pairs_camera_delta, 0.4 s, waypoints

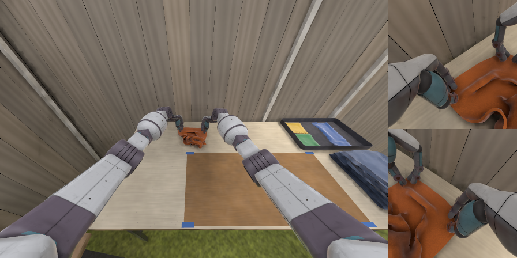R 85 11 1071, -19 80 57, -24 -60 76, 9, tips 21 43 153, 30 73 155, 6 72 154. L -111 -3 1087, 19 80 57, -24 60 -76, 9, tips 21 -43 153, 30 -73 155, 6 -73 154. Base. Head 0 42. Camera 1550, 0 -74 -67

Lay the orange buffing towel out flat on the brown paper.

R: position x=+12 y=+8 z=-8 rotation rx=-0.1 ry=+0.0 rz=+0.0 grip=+1 index index_x=+0 index_y=+0 index_z=+0 middle middle_x=+0 middle_y=+1 middle_z=+1 | L: position x=+14 y=+1 z=+1 rotation rx=-0.3 ry=-0.2 rz=-0.2 grip=+1 thumb thumb_x=+0 thumb_y=+0 thumb_z=+0 index index_x=+0 index_y=+0 index_z=+0 middle middle_x=+0 middle_y=-1 middle_z=+1 | base forward=+0 left=+0 turn_left=+0.0 | head pan=+0.0 tilt=-0.1
